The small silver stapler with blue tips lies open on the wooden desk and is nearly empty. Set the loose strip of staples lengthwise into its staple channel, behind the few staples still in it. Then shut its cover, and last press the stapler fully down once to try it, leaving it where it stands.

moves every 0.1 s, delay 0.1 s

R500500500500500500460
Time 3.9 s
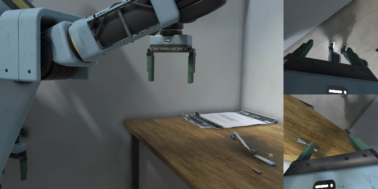C508 R517524471501600501411500546110e520474394 L375619525500600500589500455110e302578504

R504503498500507500460
R510507494500519500460
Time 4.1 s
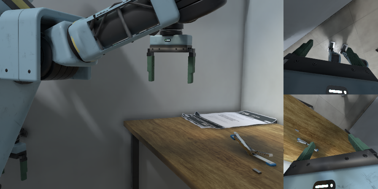C508 R518524471501600501413500549094e520475394 L375619525500600500589500455110e302578504

R514510490500531500460
R516511489500540500460
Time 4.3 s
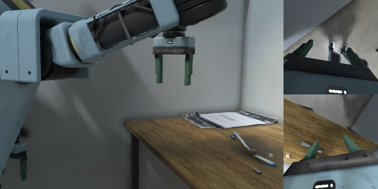C508 R520526469501600500421500562073e520476393 L375619525500600500589500455110e302578504

R516511489500546500460
R516511489500550500500
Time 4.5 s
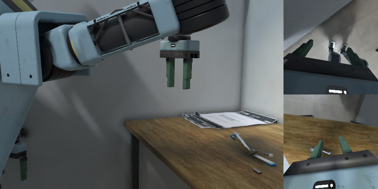C508 R524529466501600500453500588037e521482390 L375619525500600500589500455110e302578504

R516512489500553500500e498509490
R517513489500554500500e496501490
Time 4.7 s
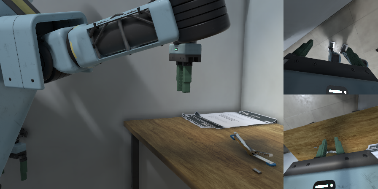C508 R527531465500600500481500598026e521484388 L375619525500600500589500455110e302578504

R516511489500553499500
R517511489500554499500
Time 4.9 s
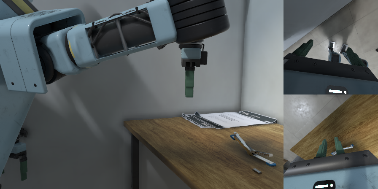C508 R530534462500600500520500598026e520484386 L375619525500600500589500455110e302578504

R517511489500554500500
R516511489500553500500
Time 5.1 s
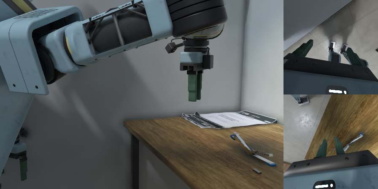C508 R534536460501600500557500582026e518482384 L375619525500600500589500455110e302577504

R516512489500554500500
R517512489500554500500
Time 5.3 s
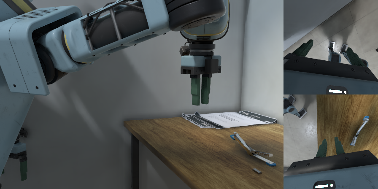C508 R538539457500600499585500553026e517479383 L375619525500600500589500455110e302577504

R517511489500553500500
R517511489500553500500
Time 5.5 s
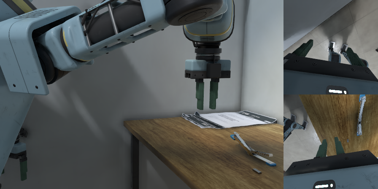C508 R541541455500600499599500515026e516476383 L375619525500600500589500455110e302577504

R516512489500553500500
R517512489500554500500
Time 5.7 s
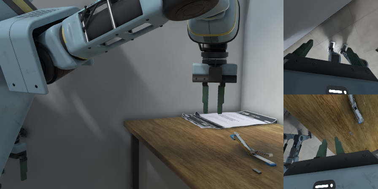C508 R545544453500600499597500476026e515474383 L375619525500600500589500455110e302577504

R517511489500554500500
R517511490500554499500
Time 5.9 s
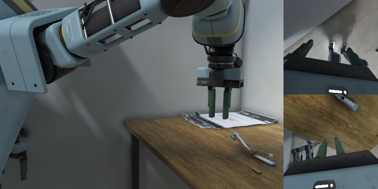C508 R549546450499600500579501439026e514472384 L375619525500600500589500455110e302577504

R517511490500553499500
R517512489500553500500
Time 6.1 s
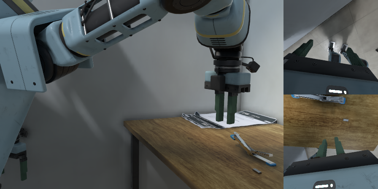C508 R552549448499600500550500413026e514470385 L375619525500600500589500455110e302577504

R517512489500554500500
R516512489500554500500
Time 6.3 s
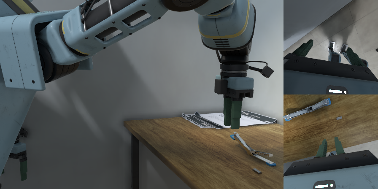C508 R556552445499600500511500401026e514469386 L375619525500600500589500455110e302577504

R516511489500554500500
R516512489500553500500e502499508
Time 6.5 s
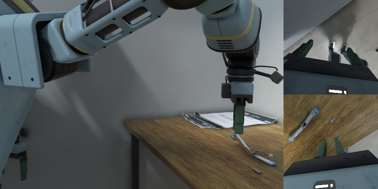C508 R560554443499600501471500404026e514468388 L375619525500600500589500455110e302577504

R515514490500551500500e503501508
R515515490500549500500e504501509
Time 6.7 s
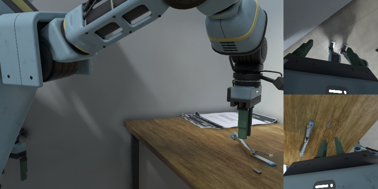C508 R563557441499600501436500423026e515467390 L375619525500600500589500455110e302578504

R513516491500542499500e505502509
R511518493500534499500
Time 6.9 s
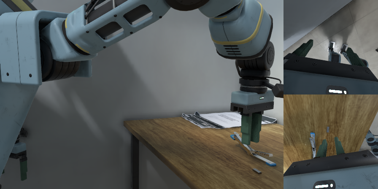C508 R566560438500600501414500450026e516468392 L375619525500600500589500455110e302578504

R509520494500522500500
R506521496500509500500
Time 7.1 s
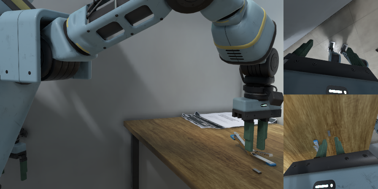C508 R568564437500600501404501470026e517469394 L375619525500600500589500455110e302578504

R503520498
R501516500
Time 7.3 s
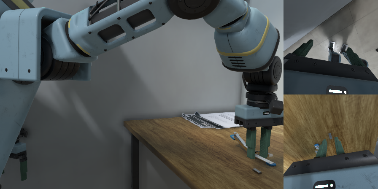C508 R569569436500600501403500475026e519471395 L375619525500600500589500455110e302578504

R500510500
R500504500
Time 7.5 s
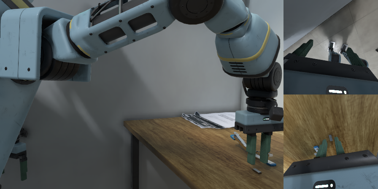C508 R570572436500600501403500475026e520474395 L375619525500600500589500455110e302578504

hold
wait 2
R500505500
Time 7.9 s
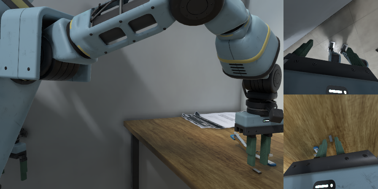C508 R570572436500600501403501474026e520474395 L375619525500600500589500455110e302578504

R500509500
R500510500
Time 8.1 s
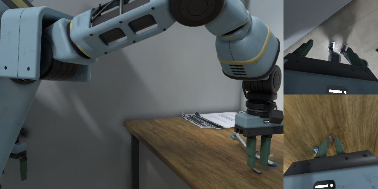C508 R570574436500600501403501474026e520475395 L375619525500600500589500455110e302578504

R501506500
R500504500
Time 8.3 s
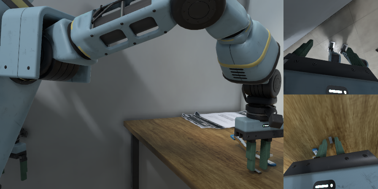C508 R570576436500600501403501474026e521476395 L375619525500600500589500455110e302578504

R500503500
R500502500500501501500
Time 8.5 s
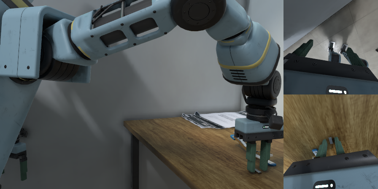C508 R570576436500600501403501474026e521477396 L375619525500600500589500455110e302578504

hold
R500500500500500500500
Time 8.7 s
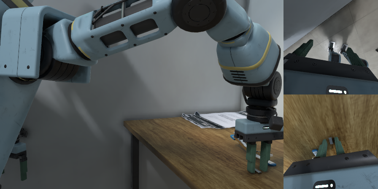C508 R570577436500600501403500475026e521477396 L375619525500600500589500455110e302578504

hold
hold
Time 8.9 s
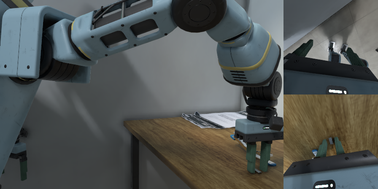C508 R570577436500600501403500475026e521477396 L375619525500600500589500455110e302578504

R500500500500500500483
hold
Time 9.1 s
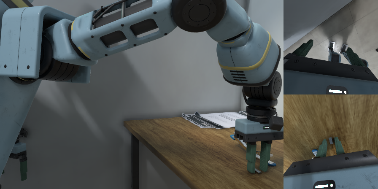C508 R570577436500600501403500475026e521477396 L375619525500600500589500455110e302578504

hold
hold
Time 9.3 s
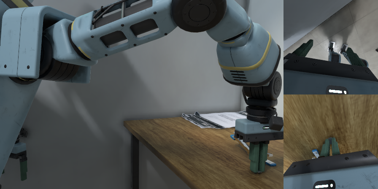C508 R570577436500600501403500475009e521477396 L375619525500600500589500455110e302578504

R500494502499500499497
R502483505499499498500
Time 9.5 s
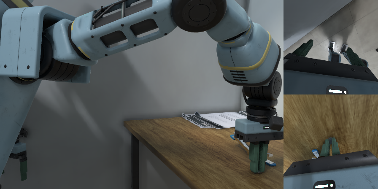C508 R570577436500600501403500475009e521477396 L375619525500600500589500455110e302578504

R506475512497498494500
R513474523495497490500
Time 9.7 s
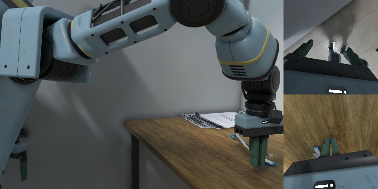C508 R571572438503600500404502474009e521475396 L375619525500600500589500455110e302578504

R516480532493497487500
R517488539492496486500
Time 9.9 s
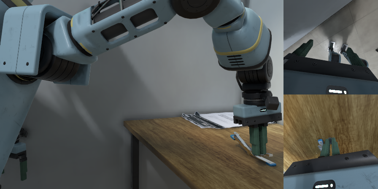C508 R574567444511599495405509471009e520471401 L375619525500600500589500455110e302578504

R515497537493496488500
R512506528496497491500
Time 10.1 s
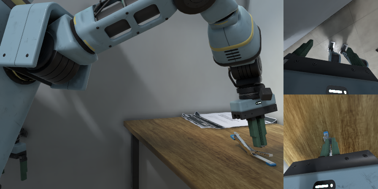C508 R578565454523597489407518467009e521467415 L375619525500600500589500455110e303578504

R509510517498499494500
R506511508
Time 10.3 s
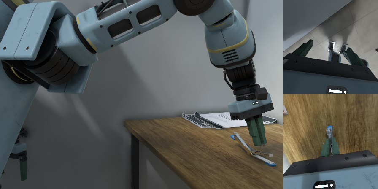C508 R580567458528595487409522466009e522468421 L375619525500600500589500455110e302578504

R504507503
hold
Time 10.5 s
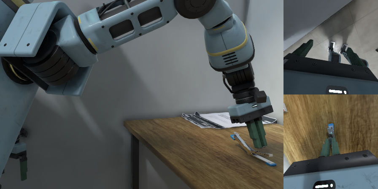C508 R581569459528595487409522466009e522469422 L375619525500600500589500455110e302578504

hold
hold
hold
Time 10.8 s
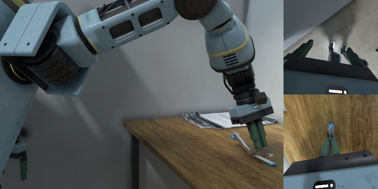C508 R581569459528595487409523466009e523470422 L375619525500600500589500455110e302578504

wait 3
R500502500
R501503500
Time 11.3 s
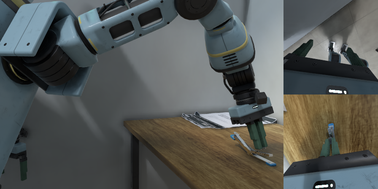C508 R581569459528595487409523466009e523470422 L375619525500600500589500455110e302578504

R501504500500501500500
R501503499
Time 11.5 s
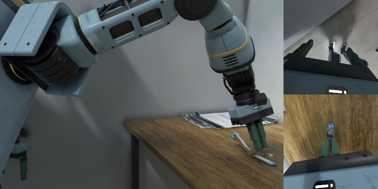C508 R581570459528595487409523466009e523470422 L375619525500600500589500455110e302578504

R501503499
R500503499
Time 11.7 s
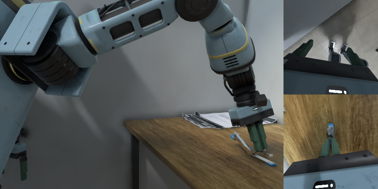C508 R581570459528595487409523467009e523470423 L375619525500600500589500455110e302578504

hold
R499501499
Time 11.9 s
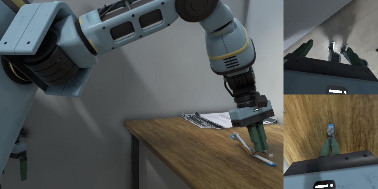C508 R581571458528595487409523466009e523471423 L375619525500600500589500455110e302578504

R498501499
hold
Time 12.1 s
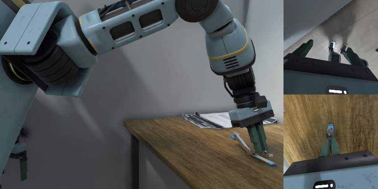C508 R581571458528595487409523466009e523471423 L375619525500600500589500455110e302578504

R498501500500501502500
R498501499500501504500
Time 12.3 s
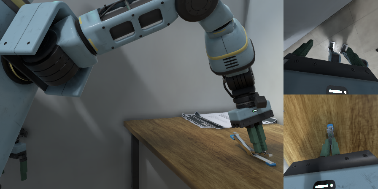C508 R581571458528595487409523466009e523471423 L375619525500600500589500455110e302578504

R499501499499500505500
R500501500499500506500
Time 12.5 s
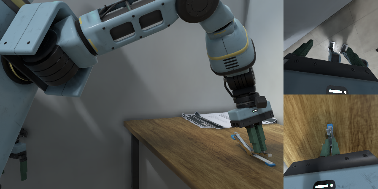C508 R580571458526596487408520467009e523471422 L375619525500600500589500455110e302578504

R500501500500501504500
hold
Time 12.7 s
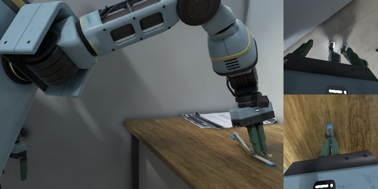C508 R580572458521597486407516467009e524473422 L375619525500600500589500455110e302578504

hold
hold
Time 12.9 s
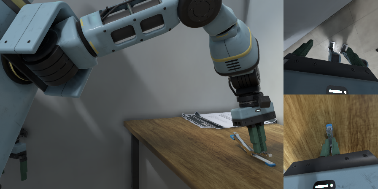C508 R580572458520597486406515468009e524474422 L375619525500600500589500455110e302578504

hold
R500500500500500500526
hold
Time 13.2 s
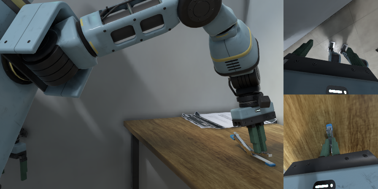C508 R580572458520597486406515468009e524474422 L375619525500600500589500455110e302578504

hold
hold
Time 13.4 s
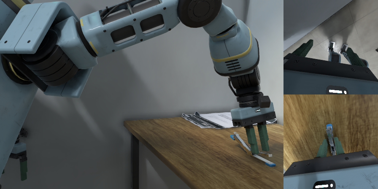C508 R580572458520597486406515468035e524473422 L375619525500600500589500455110e302578504

hold
hold
R500496502498500500500
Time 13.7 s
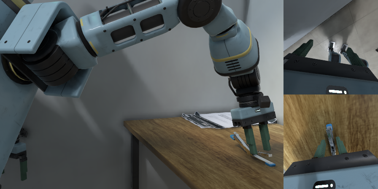C508 R580572458520597486406515468035e524473422 L375619525500600500589500455110e302578504

R499488505495500499500
R497484510491501499500
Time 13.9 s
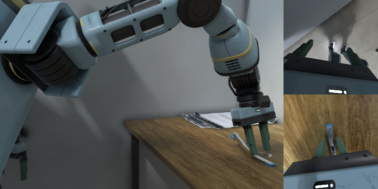C508 R580571458520597485406515468035e524473422 L375619525500600500589500455110e302578504

R495486515486502500500
R494489521483503501500
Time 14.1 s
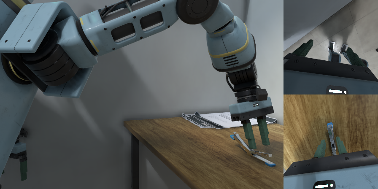C508 R580567460521595479406513467035e523471427 L375619525500600500589500455110e302578504

R492491526483503501500e496513545
R490493528483502501500e497522541
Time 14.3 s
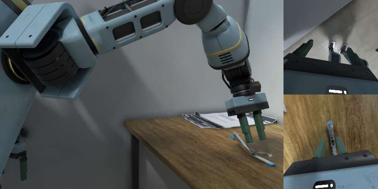C508 R579565464520592467406509468035e522472438 L375619525500600500589500455110e302578504

R491495528483502500500e496528542
R491499530483502499500e493534544
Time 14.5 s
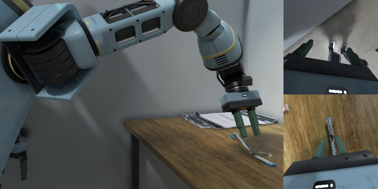C508 R576563472518586452405503469035e521479451 L375619525500600500589500455110e302578504

R490503534483501497500e489540544
R491509529486500496500e491544535 Le499497499
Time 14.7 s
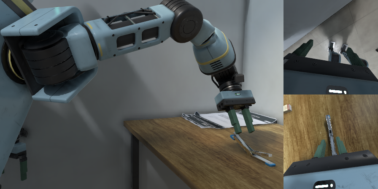C508 R575562477518581444405501470035e520483456 L375619525500600500589500455110e302578504

R494511520490500496500e495542520
R496512512492499497500e498539510
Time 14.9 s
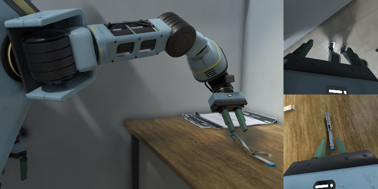C508 R572565485520572434405500470035e517497466 L375619525500600500589500455110e302577503

R497511508494499498500e498537506
R499511505495500498500e497533504
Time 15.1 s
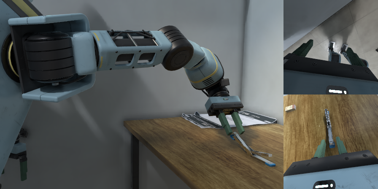C508 R571567487522569431405500470035e517502467 L375619525500600500589500455110e302578504

R501511500497501498500e497526502
Re498515501
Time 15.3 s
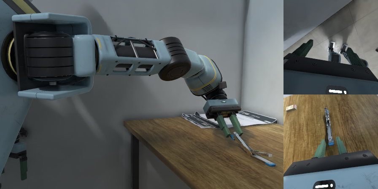C508 R571569488522566428405500470035e516509468 L375619525500600500589500455110e302578504

hold
hold
